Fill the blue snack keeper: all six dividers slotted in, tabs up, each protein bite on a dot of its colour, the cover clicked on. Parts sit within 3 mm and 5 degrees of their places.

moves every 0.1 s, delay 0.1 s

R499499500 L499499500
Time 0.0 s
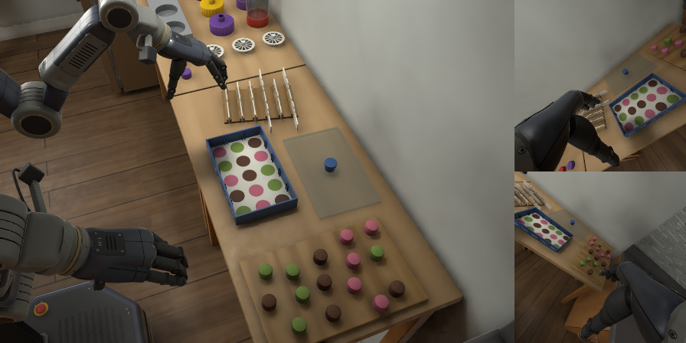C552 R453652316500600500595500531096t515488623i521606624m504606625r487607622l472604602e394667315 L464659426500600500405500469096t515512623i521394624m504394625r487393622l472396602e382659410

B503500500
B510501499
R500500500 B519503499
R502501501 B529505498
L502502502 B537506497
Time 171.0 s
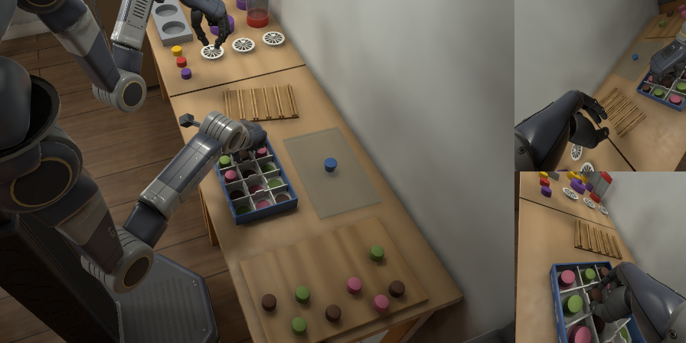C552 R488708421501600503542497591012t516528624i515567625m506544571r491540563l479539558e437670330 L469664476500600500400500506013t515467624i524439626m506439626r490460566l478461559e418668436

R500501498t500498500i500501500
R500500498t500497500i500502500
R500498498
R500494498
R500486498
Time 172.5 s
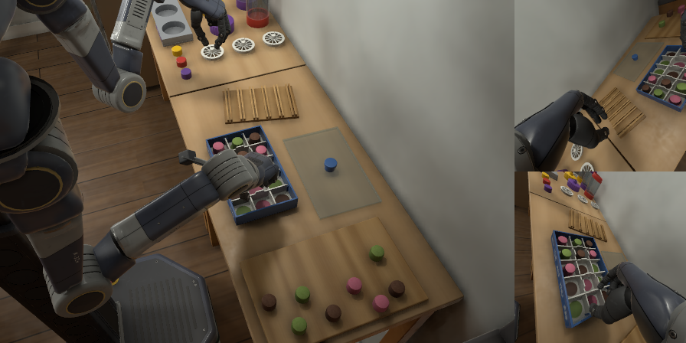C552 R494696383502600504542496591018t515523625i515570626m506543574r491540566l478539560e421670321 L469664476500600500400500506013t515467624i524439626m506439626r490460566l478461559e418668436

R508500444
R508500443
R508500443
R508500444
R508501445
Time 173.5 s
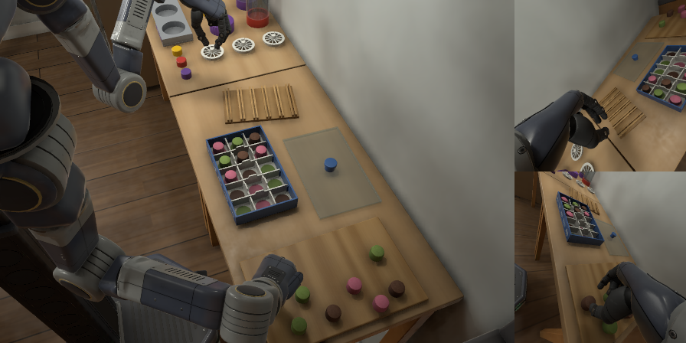C552 R503701327501600504542496591018t515523625i515570626m506543574r491540566l478539560e427671327 L469664476500600500400500506013t515467624i524439626m506439626r490460566l478461559e418668436

hold
R499500500
hold
hold
hold
R499504500t500498500i500502500
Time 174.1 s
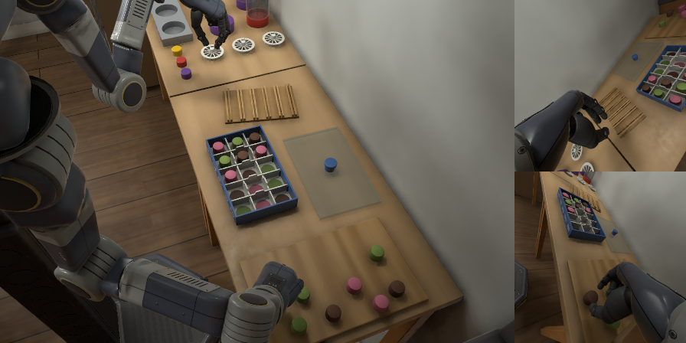C552 R503703326501600503542496591018t515523625i515570626m506543574r491540566l478539560e427671327 L469664476500600500400500506013t515467624i524439626m506439626r490460566l478461559e418668436

R499509500
R499510500
R499508500
R499504500
hold
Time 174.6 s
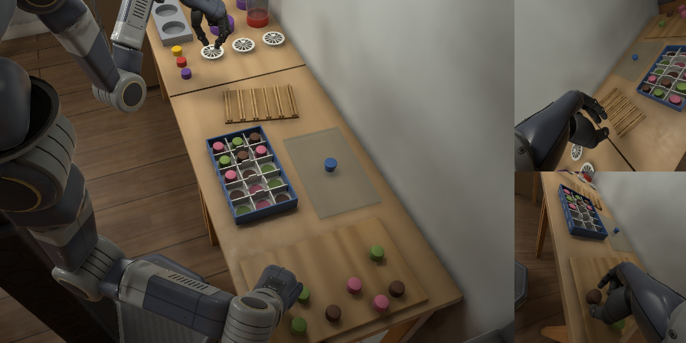C552 R503707326501600503542496591021t515522625i515572626m506543574r491540566l478539560e426671327 L469664476500600500400500506013t515467624i524439626m506439626r490460566l478461559e418668436

hold
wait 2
Rt500506500i500494500
hold
Rt500506500i500494500
Rt500505500i500494500
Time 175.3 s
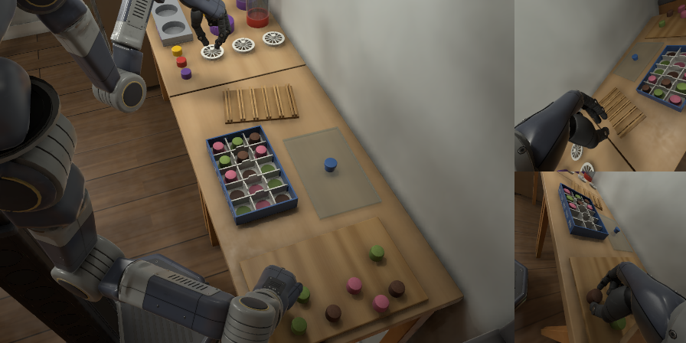C552 R503707326501600503542496591014t515526625i515567626m506543574r491540566l478539560e426671327 L469664476500600500400500506013t515467624i524439626m506439626r490460566l478461559e418668436

Rt500502499i500497499
Rt500502499i500496499m500500498r499500499l501500499
Rr499500498l501500498
Ri500497499m500500497
R499495500i500498499r500501498l500500498
R499486500
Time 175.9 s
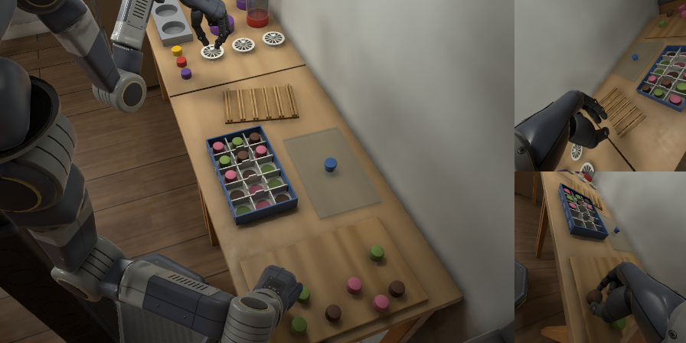C552 R503707326501600503542496591013t515526624i515565626m506544572r490540564l479539558e426671327 L469664476500600500400500506013t515467624i524439626m506439626r490460566l478461559e418668436

R499478501
R499474503
R498475514
R496480531
R493487545
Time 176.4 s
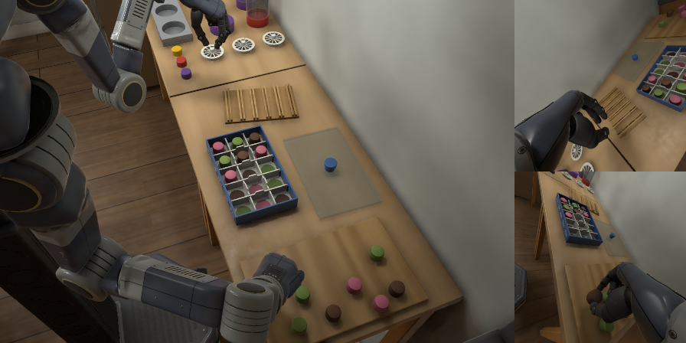C552 R503696329502600503542496591013t515526624i515566625m506544571r490541563l479539557e427671327 L469664476500600500400500506013t515467624i524439626m506439626r490460566l478461559e418668436

R492493552
R492497554
R492499555
R492499555
R492499555
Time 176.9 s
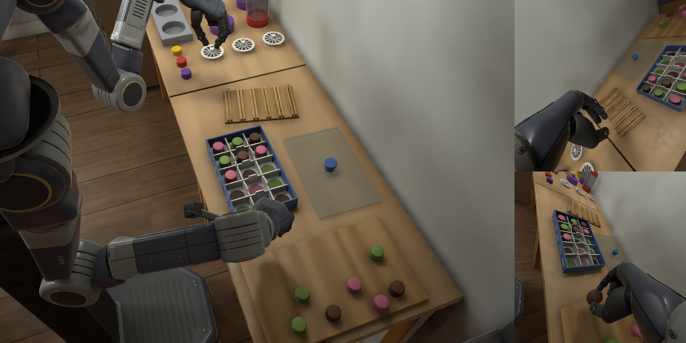C552 R499693357501600503542497591013t515526624i515566625m506544571r490541563l479539557e420670323 L469664476500600500400500506013t515467624i524439626m506439626r490460566l478461559e418668436

R492500555
R492500554
R492499554
R492499555
R493502552
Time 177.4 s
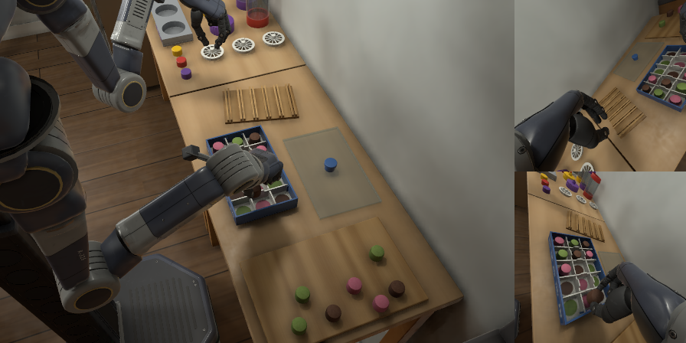C552 R495693388501600503542497591013t515526624i515566625m506544571r490541563l479539557e427671323 L469664476500600500400500506013t515467624i524439626m506439626r490460566l478461559e418668436

R494506546
R495510533
R497514516
R499512503
R499506499
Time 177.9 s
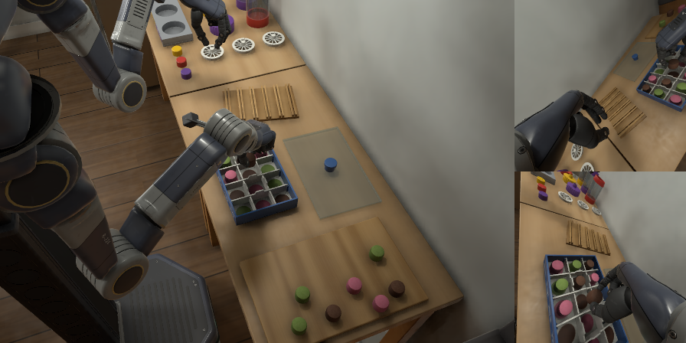C552 R493697410501600503542497591013t515526624i515566625m506544571r490541563l479539557e435671328 L469664476500600500400500506013t515467624i524439626m506439626r490460566l478461559e418668436

hold
hold
hold
R499505498
R499512497
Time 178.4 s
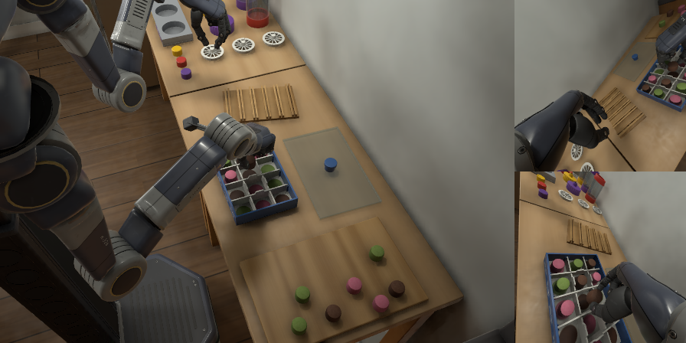C552 R493699410501600503542496591013t515526624i515566625m506544571r490541563l479539557e435671328 L469664476500600500400500506013t515467624i524439626m506439626r490460566l478461559e418668436

R499517498
R499518499
R499514499
R500508499
R500503499
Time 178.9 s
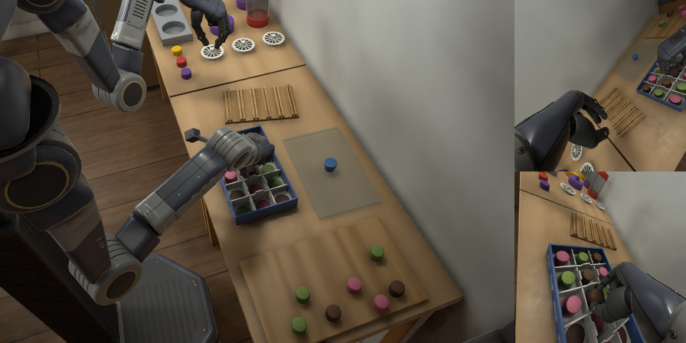C552 R493707409501600503542496591013t516527624i515566625m506544571r490541563l479539557e433671326 L469664476500600500400500506013t515467624i524439626m506439626r490460566l478461559e418668436

hold
hold
R499502498t499501500i500498500
Rt499500500i500499500
Rt500498500i500501500
Rt500496500i500502500
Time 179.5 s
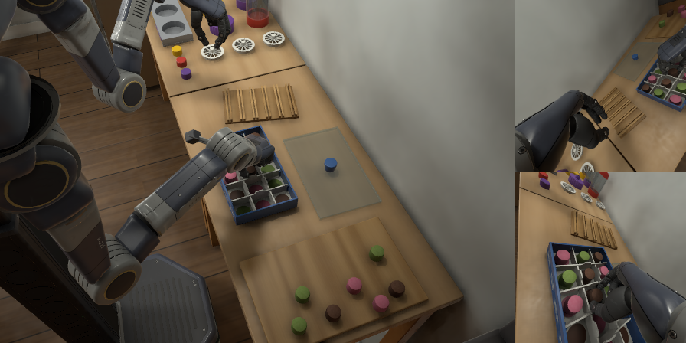C552 R493708409501600503542497591012t516528624i515567626m506544571r490541563l479539557e432671326 L469664476500600500400500506013t515467624i524439626m506439626r490460566l478461559e418668436

R499498499
R500495499
R500487498
R500479496500500499500t498497501
R504476485499500497500t499499500m500500501r500500501l500500501
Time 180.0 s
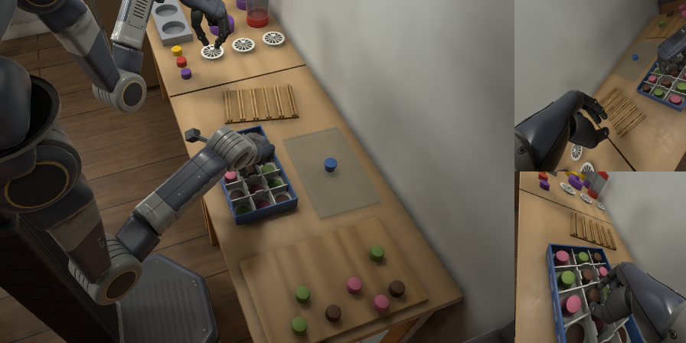C552 R493706409501600503542497591016t517525624i515569626m506544571r490541563l479539557e433671326 L469664476500600500400500506013t515467624i524439626m506439626r490460566l478461559e418668436

R509478470499500496500i500501500m500500502r500500502l500500502
R513485457498500495500t499500500
R516493449498499495500m500500502
R517498446498499495500r500499501
R517500446498499494500l501500501
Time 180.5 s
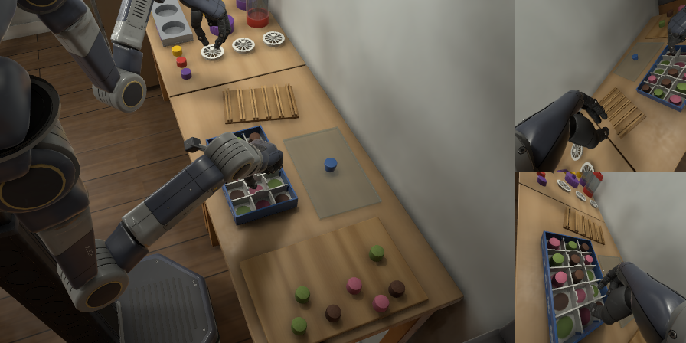C552 R499697391509600501542495591018t515524624i515570626m506543573r490541565l478539559e427671323 L469664476500600500400500506013t515467624i524439626m506439626r490460566l478461559e418668436

R517500446498499494500
R517500446497500494500
R517500446497500494500
R517500446498499494500
R517500446498499494500
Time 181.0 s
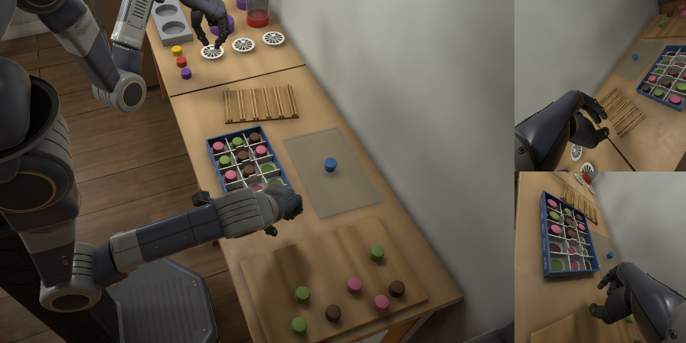C552 R509696361521598497540494591018t515524624i515570626m506543574r490540566l479539560e419670322 L469664476500600500400500506013t515467624i524439626m506439626r490460566l478461559e418668436

R517501447498499494500
R515506451498499495500
R513510458498500496500
R508513472498500496500
R504514486
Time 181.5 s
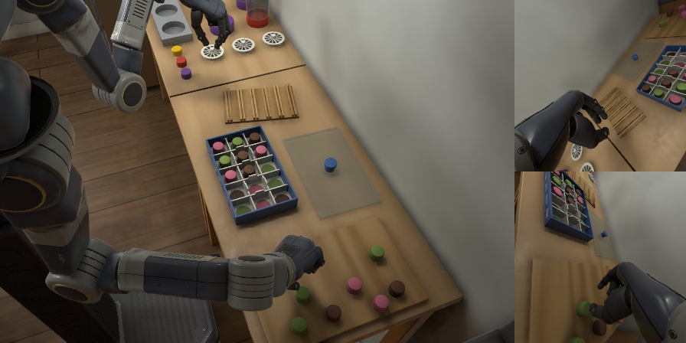C552 R518699334530595495538493592018t515524624i515570626m506543574r490540566l479539560e424670326 L469664476500600500400500506013t515467624i524439626m506439626r490460566l478461559e418668436

R500509495
hold
R499500500
hold
hold
hold
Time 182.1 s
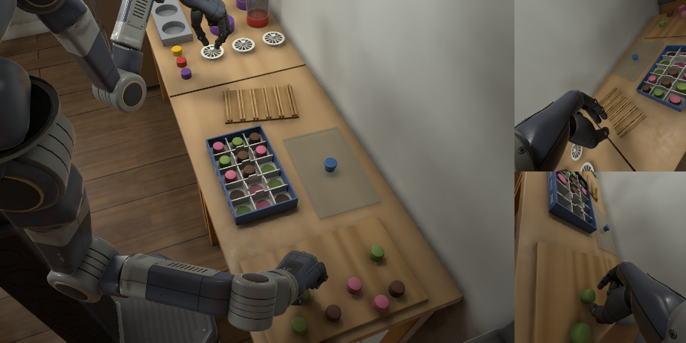C552 R519703330532594494538493592018t515524624i515570626m506543574r490540566l479539560e424670326 L469664476500600500400500506013t515467624i524439626m506439626r490460566l478461559e418668436

hold
R499499501
hold
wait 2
R499505499t500498500i500502500
R499509499
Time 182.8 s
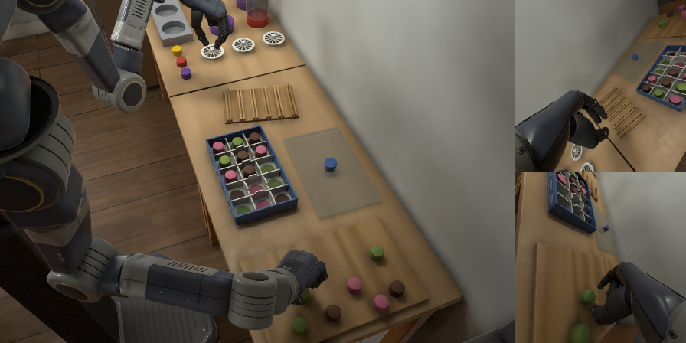C552 R519703331532594494538493592018t515524624i515570626m506543574r490540566l479539560e424670326 L469664476500600500400500506013t515467624i524439626m506439626r490460566l478461559e418668436

R499509499
R499508499
hold
hold
hold
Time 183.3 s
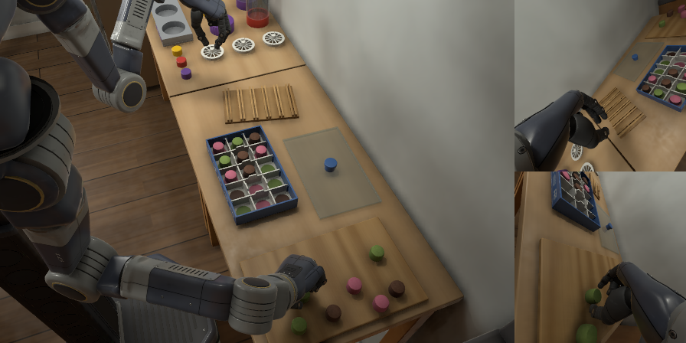C552 R519707331532594494538493592021t515522624i515572626m506543574r490540566l479539560e423670326 L469664476500600500400500506013t515467624i524439626m506439626r490460566l478461559e418668436

Rt500506500i500494500
hold
Ri500493500
Rt500505500i500493500
Rt500501499i500496499
Rt500503499m500500499r500500499l500500499
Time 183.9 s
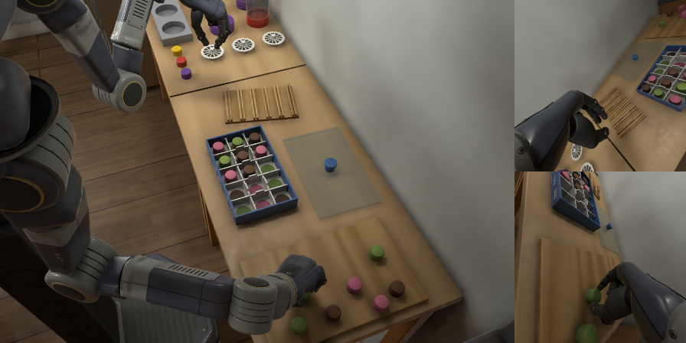C552 R519707331532594494538493592013t515527625i515566626m506543574r490540566l479539560e423670326 L469664476500600500400500506013t515467624i524439626m506439626r490460566l478461559e418668436

Rt500502499m500500498r500501498l500500498
hold
R499495500m500500498r500501498l500500498
R499486500
R499478501
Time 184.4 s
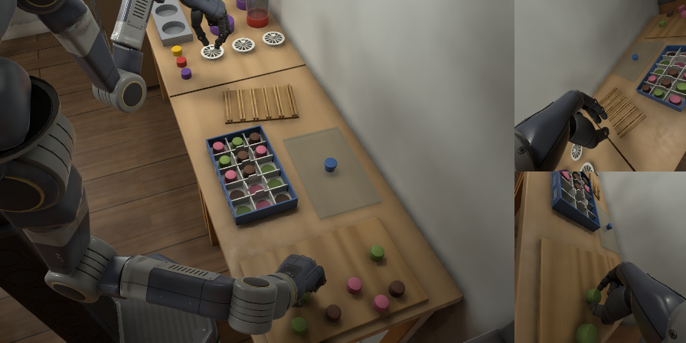C552 R519706331532594494538493592013t515526624i515565626m507544572r490541564l479539558e423670326 L469664476500600500400500506013t515467624i524439626m506439626r490460566l478461559e418668436

R499473503
R497474515
R493480532
R490487545
R489493552
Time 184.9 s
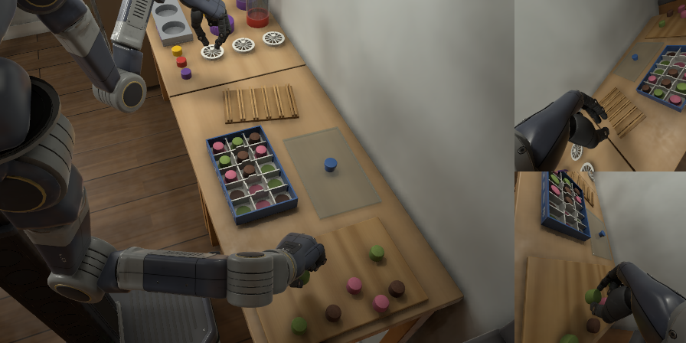C552 R518694338532594494538493592013t515526624i515565626m507544571r490541563l478539557e423670326 L469664476500600500400500506013t515467624i524439626m506439626r490460566l478461559e418668436

R488498555
R488499555
R489499555
R489499555
R488500555
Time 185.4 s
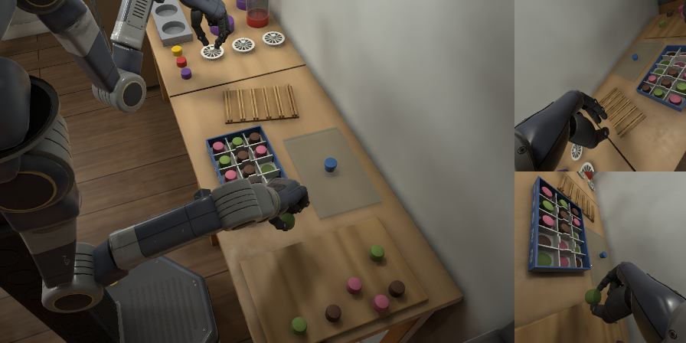C552 R512693368532594493538494592013t515526624i515565626m507544571r490541563l478539557e421670322 L469664476500600500400500506013t515467624i524439626m506439626r490460566l478461559e418668436

R488500555
R488499555
R489499554
R489501551
R490505546e517498519
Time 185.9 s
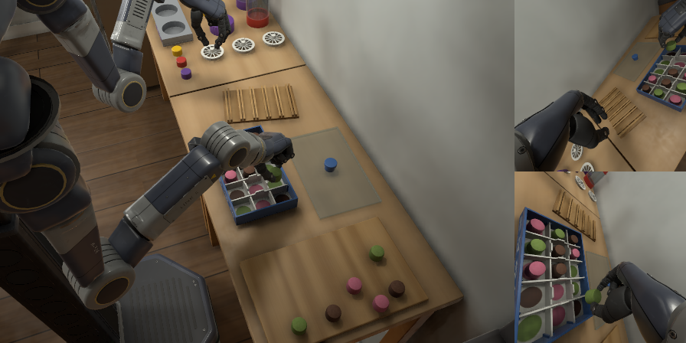C552 R507693399532594493538494592013t515526624i515565626m507544571r490541563l478539557e432671325 L469664476500600500400500506013t515467624i524439626m506439626r490460566l478461559e418668436

R492510534
R495514517
R498513503
hold
hold
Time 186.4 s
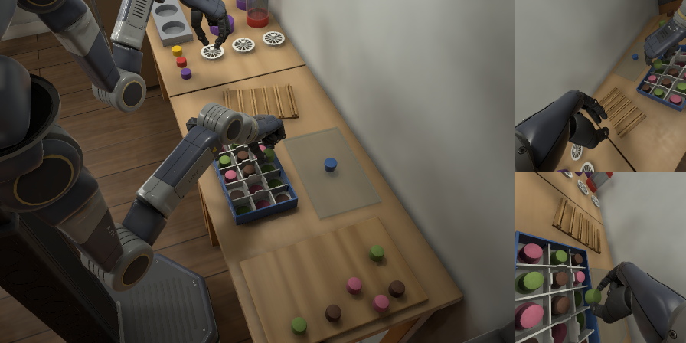C552 R504698414532594493538494592013t515526624i515565626m507544571r490541563l478539557e437670331 L469664476500600500400500506013t515467624i524439626m506439626r490460566l478461559e418668436

hold
R500500499
R500503499
R500509498
R499514498
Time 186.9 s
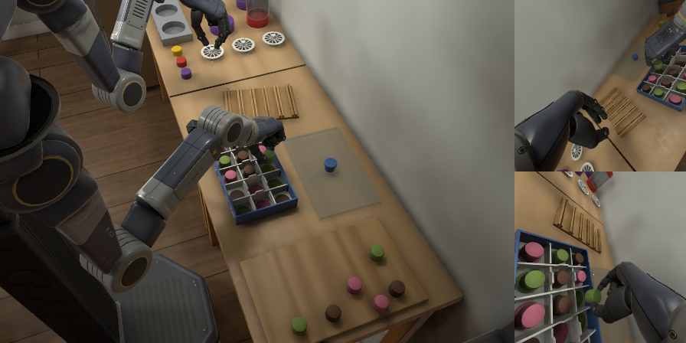C552 R504699414532594494538493592013t515526624i515565626m507544571r490541563l478539557e436670331 L469664476500600500400500506013t515467624i524439626m506439626r490460566l478461559e418668436

R499518498
R499517499500500499500
R499511499
R499505499
hold
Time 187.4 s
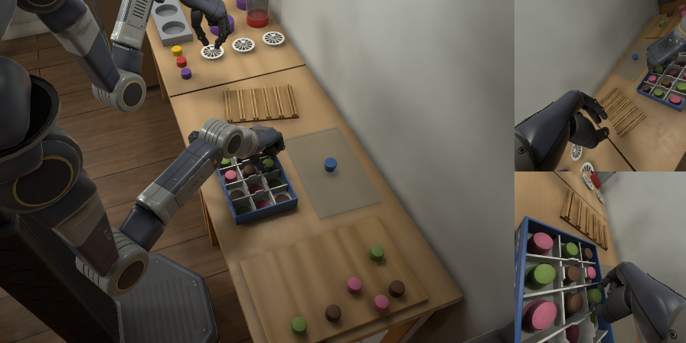C552 R504707414533594494538493592013t515527624i515566626m507544571r490541563l478539557e435670329 L469664476500600500400500506013t515467624i524439626m506439626r490460566l478461559e418668436

hold
hold
Rt500501500i500498500
R500501497t500499500i500499500
Rt500498500i500501500
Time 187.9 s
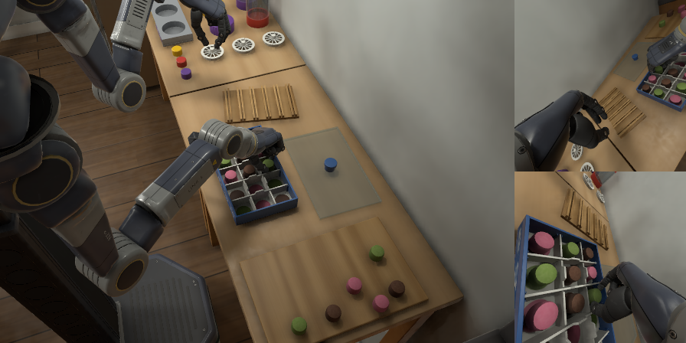C552 R504708414533594493538493592013t515528624i515567626m507544571r490541563l478539557e435670329 L469664476500600500400500506013t515467624i524439626m506439626r490460566l478461559e418668436

Rt499496500i500502499
R500499498t499495500i500502499
R500495498i500502500
R500487498500501500500t499494501
R502479496501504500500t499494501i500502501
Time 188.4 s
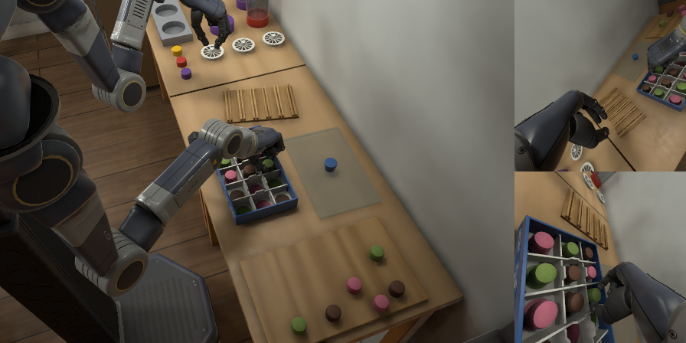C552 R504707413533594493538494592015t515526623i515569625m507544571r490541563l478539557e435670329 L469664476500600500400500506013t515467624i524439626m506439626r490460566l478461559e418668436

R511476488500512500500t500498500i500502500
R522478478500520500500t500501500i500501500m500500502r500500501l500500501
R531485469500525500500r500500502l500500502
R537493463499528501500m500500502
R540497461499529501500m500500502
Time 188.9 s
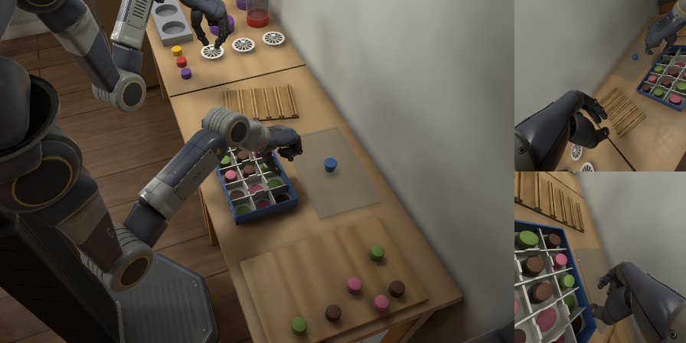C552 R515697402528594483566494575019t515523624i515571626m507544573r490541565l478539558e437670331 L469664476500600500400500506013t515467624i524439626m506439626r490460566l478461559e418668436

R540499460499529500500r500499501l501500501
R540499460499528500500
R540499459500528500500
R540499459500529500500
R540500459499529500500
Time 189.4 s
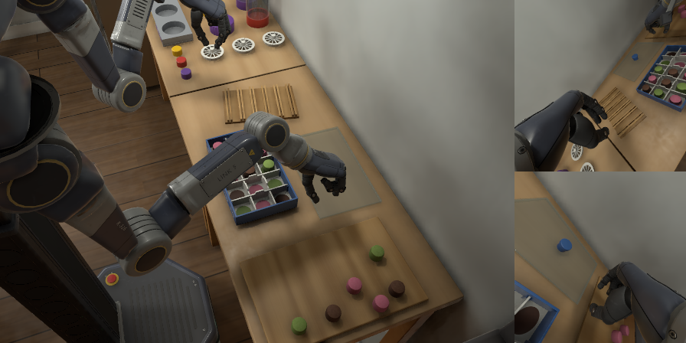C552 R537697379514595471596495529019t515524624i515571626m507543574r490540566l479539559e445668337 L469664476500600500400500506013t515467624i524439626m506439626r490460566l478461559e418668436

R540500460499528500500
R539500460500528500500
R536504463500526500500
R531509468500523500500
R520513479500517500500
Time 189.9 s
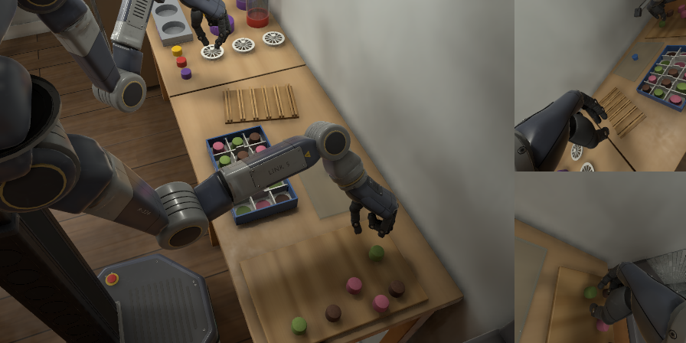C552 R557698358496595468597497477019t515524624i515571626m507543574r490540566l479539559e461661346 L469664476500600500400500506013t515467624i524439626m506439626r490460566l478461559e418668436

R510514490500511500500
R503508496500506499500
R499502499
hold
hold
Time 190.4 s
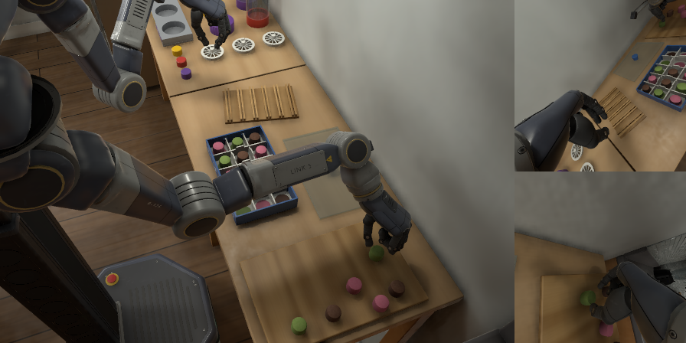C552 R562703354491595469593496462019t515524624i515571626m507543574r490540566l479539559e469656348 L469664476500600500400500506013t515467624i524439626m506439626r490460566l478461559e418668436

R499504499t500498500i500501499
R500509499
R499510499i500501500
R499507499
R499504499
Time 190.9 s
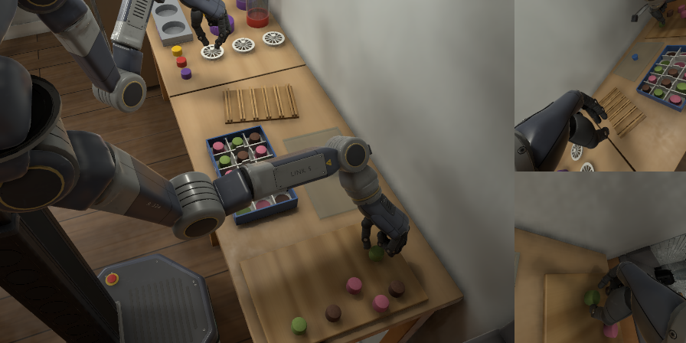C552 R562706354491595469593496463021t515522624i515572625m507543574r490540566l479539559e469656348 L469664476500600500400500506013t515467624i524439626m506439626r490460566l478461559e418668436

hold
hold
Rt500504500i500495500
Rt500505500
Ri500494500
Rt500504500i500494500
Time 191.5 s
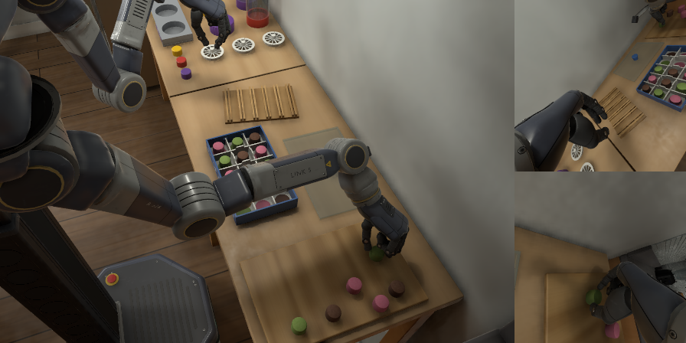C552 R562707354491595469593496463015t515525624i515568626m507543574r490540566l479539559e469656347 L469664476500600500400500506013t515467624i524439626m506439626r490460566l478461559e418668436

Rt500503500i500494500
Rt501500500i500498499
Rt500502500i500497499m500500498r500500499l500500499
Rt500502499i500498499r500500498l500500498
R499498499t500504499i500497499m500500497
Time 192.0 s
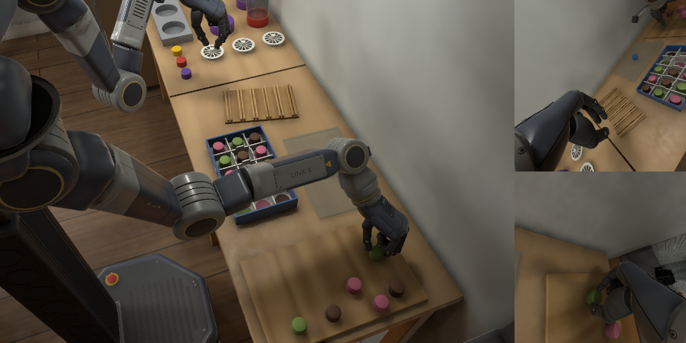C552 R562707354491595469593496463014t515526625i515565625m507544573r490540565l479539559e469656348 L469664476500600500400500506013t515467624i524439626m506439626r490460566l478461559e418668436

R499490499r500501498
R498480500
R495473501
R490472503
R474478509
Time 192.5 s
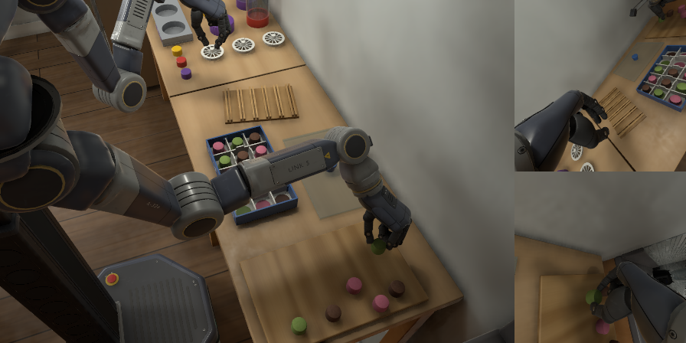C552 R560698354491595469593496463013t515526624i515565625m507544571r490541563l479539558e468656348 L469664476500600500400500506013t515467624i524439626m506439626r490460566l478461559e418668436

R457485516499501501500
R448491519
R445496521500502500500
R444500521
R444500521
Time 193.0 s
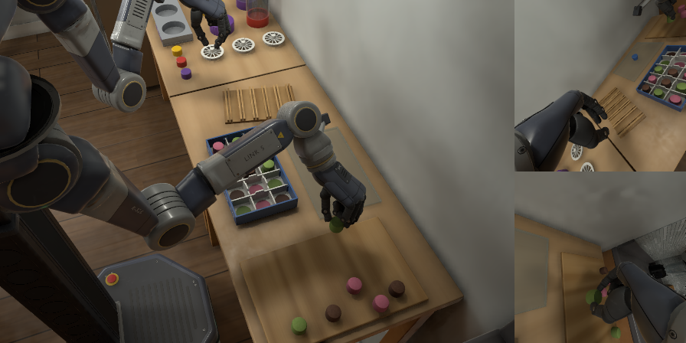C552 R536692364491595469592496461013t515526624i515565625m507544571r490541563l479539558e455663347 L469664476500600500400500506013t515467624i524439626m506439626r490460566l478461559e418668436

R445500521500501501500
R445500521500502501500
R444500521
R444501521
R448504519500502501500
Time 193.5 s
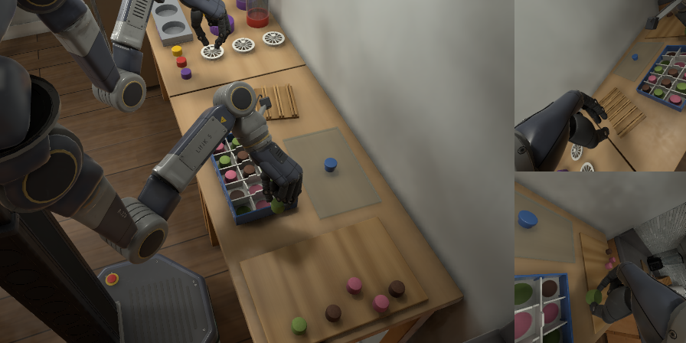C552 R506692377491595469591496460013t515526624i515565625m507544571r490541563l479539558e442667343 L469664476500600500400500506013t515467624i524439626m506439626r490460566l478461559e418668436

R456508517
R473513511
R488516504
R496511500
R499504499
